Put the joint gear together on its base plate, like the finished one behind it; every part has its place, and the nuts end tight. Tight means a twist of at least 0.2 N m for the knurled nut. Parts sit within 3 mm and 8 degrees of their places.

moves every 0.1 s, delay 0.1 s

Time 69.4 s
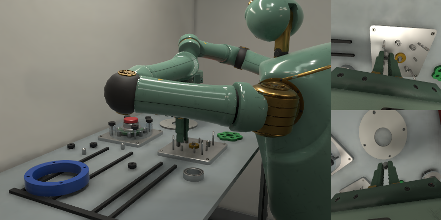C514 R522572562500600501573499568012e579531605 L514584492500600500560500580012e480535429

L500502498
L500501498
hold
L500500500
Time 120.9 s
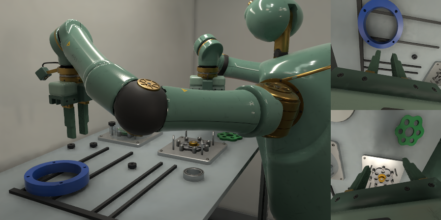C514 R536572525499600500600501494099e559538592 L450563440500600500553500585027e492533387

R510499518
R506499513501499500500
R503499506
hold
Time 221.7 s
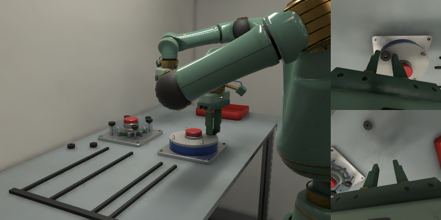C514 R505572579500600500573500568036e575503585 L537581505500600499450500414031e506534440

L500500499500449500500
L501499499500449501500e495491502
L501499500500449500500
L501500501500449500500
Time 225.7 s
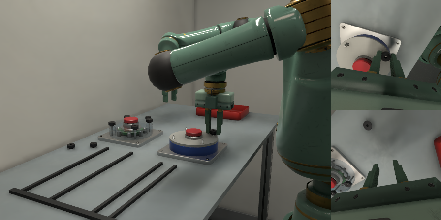C514 R505572579500600500573500568036e575503585 L538581504500600500582500443022e503526441

L500500500500551500500e504510498
L500500500500551500500
L499500500500552500500
L499500500500552500500e505511498
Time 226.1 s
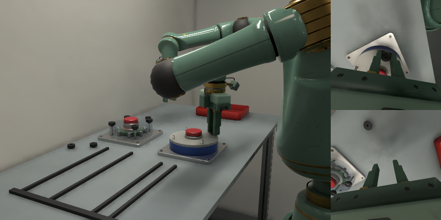C514 R505571579500600501573500568036e575503585 L538581504500600500520500402022e504530441

L499500500500551500500
L499499500500550500500
L500499500500551500500e506512499
L500499501500552501500
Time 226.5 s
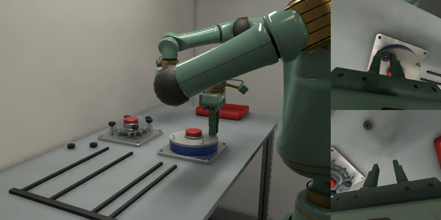C514 R505572579500600500573500568036e575503585 L538581505501600499447500415022e507534440

L500500501501552500500
L500500501501551500500
L500499501500551500500e507512499
L500499501500551500500
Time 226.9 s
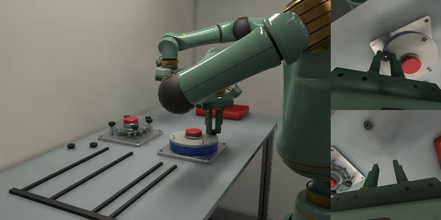C514 R505571579500600501573500568036e575503585 L538581505500600499403500476022e509539440

L500499501501551500500
L500500501501552500500e508513499
L500500501501550500500
L500500501500543500500
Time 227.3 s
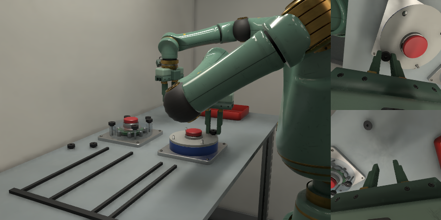C514 R505571579500600501573500568036e575503585 L538582505500600499412500548022e512544439

L500500501500534500500e507509500
L500500501501518500500
L500500501501506500500
hold
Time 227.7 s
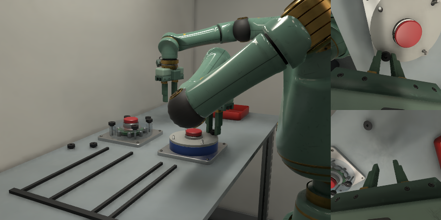C514 R505571579500600501573500568036e575503585 L538582505500600500432500573022e514546439

L500500501500500500500
hold
hold
L500500501500499500515
L500500501500499500509
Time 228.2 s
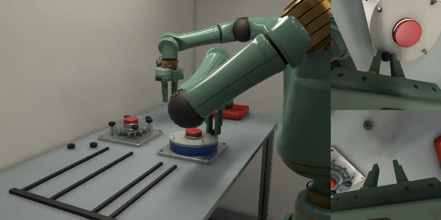C514 R505571579500600501573500568036e575503585 L538582505499600499432500574037e514546439

hold
hold
L501499499501498500500
L501499499500488500500
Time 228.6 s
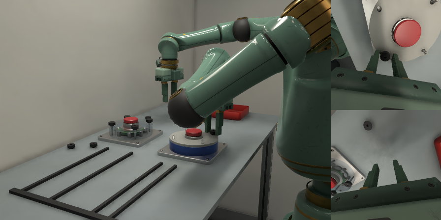C514 R505571579500600500573500568036e575503585 L538582505500600500431500573031e514546439

L500500500500475500500
L500500500500462500500
L501499499500453500500e494491500
L501499499500449500500
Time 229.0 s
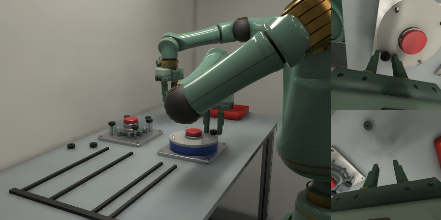C514 R505571579500600501573500568036e575503585 L538582505500600499404500528031e511542439

L501500500500450500500
L500500500500448500500e493489501
L500499500500448500500
L500499500500449500500
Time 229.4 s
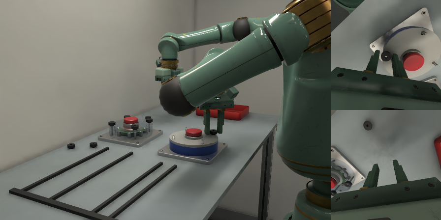C514 R505572579500600500573500568036e575503585 L538582505500600500411500455031e508538440

L500499500500449500500e495491501
L500499500500449500500
L501500499500449500500
L501500499500449500500e495490502
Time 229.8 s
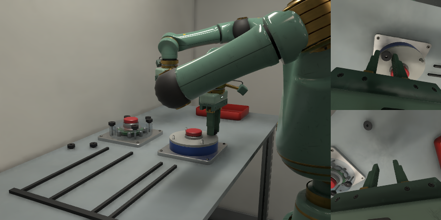C514 R505572579500600500573500568036e575503585 L538582505500600500467500406031e506533440

L501500500500449500500
L500499500500449500500e497491502
L500499499500448500500
L501499499500448500500
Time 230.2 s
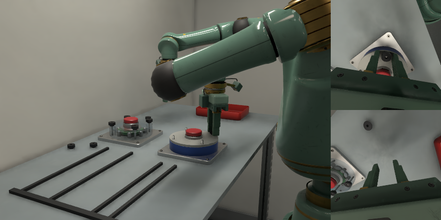C514 R505571579500600500573500568036e575503585 L538582504500600500541500409031e504529441

L500500500500449500500e496491503
L500499500500450500500
L500499500500449500500
L501499500500448500500e498491502
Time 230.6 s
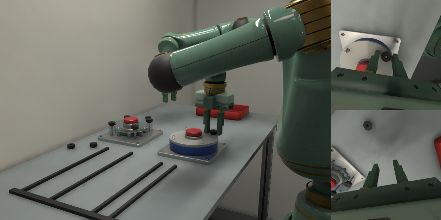C514 R505572579500600501573500568036e575503585 L538582504500600500593501463031e502524442

L501500500500449500500
L501500500500449500500
L501500500500448499500
L501499500500448499500e498492501
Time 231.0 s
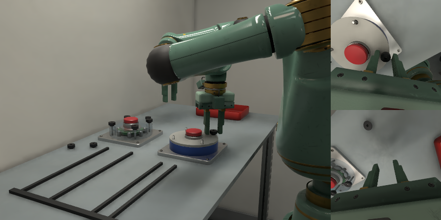C514 R505572579500600500573500568036e575503585 L539582504500600500593500538031e501520443

L500499499500449500500
L500499499500449500500
L500499500500451500500
L500499500500458500500e499494502
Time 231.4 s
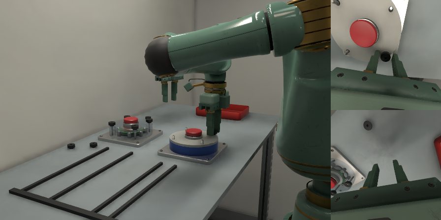C514 R505572579500600500573500568036e575503585 L539582505500600500542500591031e501516444

L500500500500468500500
L500500500500482500500
hold
L501499499
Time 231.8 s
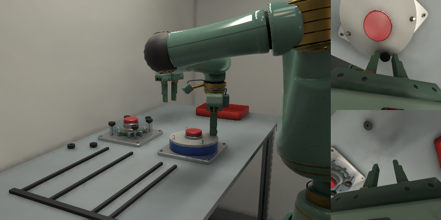C514 R505571579500600501573500568036e575503585 L539582505500600500512500599031e500515444

L501499499501500500469
hold
hold
hold
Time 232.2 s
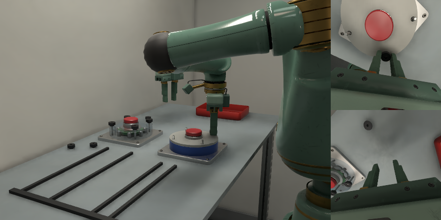C514 R505571579500600501573500568036e575503585 L539582505500600500512500599023e500515444

L500500501500502500500
L500500501500513500500
L500500501500526501500
L500500500500538500500
L500499500500547500500e502511497
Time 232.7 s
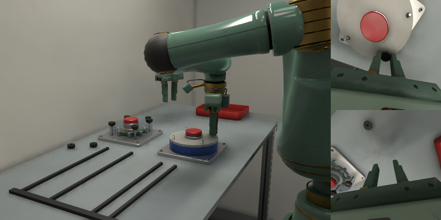C514 R505571579500600501573500568036e575503585 L539582504499600500537500593023e501516444

L500499500500551500500
L500499501500551500500
L500499500500551500500
L500499500500552500500e503511497
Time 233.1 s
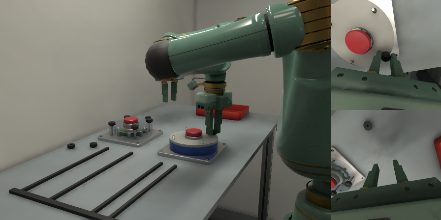C514 R505571579500600501573500568036e575503585 L538582504500600500590500543023e501520443

L500499500500551500500
L500499500501551500500
L500499500501551500500
L500499500500552500500e503511498
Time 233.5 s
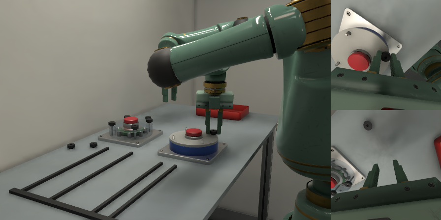C514 R505571579500600500573500568036e575503585 L538582504500600500595500469022e503525442

L500499500500551500500
L499499500500551500500
L499499500500552500500e504511498
L499500500500551501500
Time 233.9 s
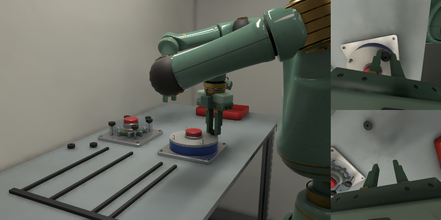C514 R505571579500600501573500568036e575503585 L538582504501600500546499411022e504529441

L499500500501551501500
L499500501501551500500
L499500501500551500500e505511498
L499500501500551500500
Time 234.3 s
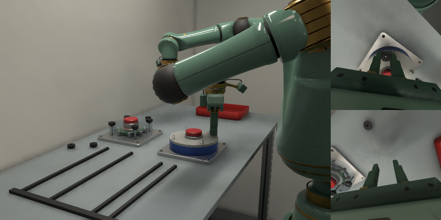C514 R505571579500600501573500568036e575503585 L538582504501600500472500404022e506533440

L499500501500551500500
L499500501501551500500e506512498
L499500500501551500500
L500499500501551501500e507513498
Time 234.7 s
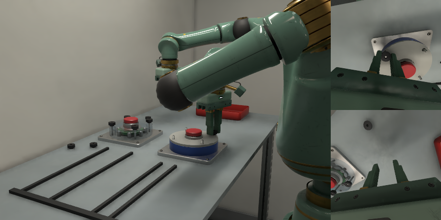C514 R505571579500600500573500568036e575503585 L538582505501600499414500450022e508538440

L500500501501551501500
L500500501500551500500
L500500501500551500500e509512499
L500500501500550500500
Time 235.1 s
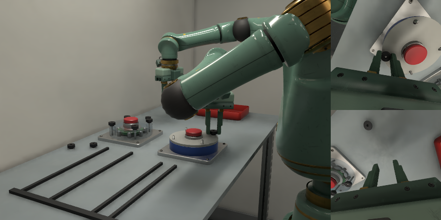C514 R505571579500600501573500568036e575503585 L538582505500600499403500523022e511542439

L500500501500543500500
L500500501500533500500
L500500501500519500500
hold
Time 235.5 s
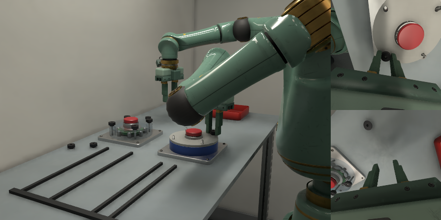C514 R505571579500600501573500568036e575503585 L538582505499600499431500572022e513545439

hold
L500500501500499500514
L500500501500499500509
L501500500500498499500
